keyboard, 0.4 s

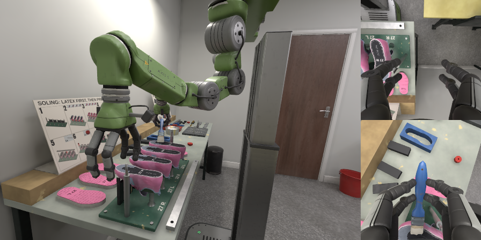R -104 216 1002, -2 88 47, 98 -7 16, 17, tips 19 -16 146, 18 17 146, -18 12 146, -18 -18 145. L -143 184 375, 0 100 0, -25 0 -97, 84, tips 18 50 146, 18 -50 146, -18 -51 146, -18 50 146. Base. Camera 1219, 1 18 98, 100 -5 0

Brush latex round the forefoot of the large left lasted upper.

R> d20 r1 s7 x15
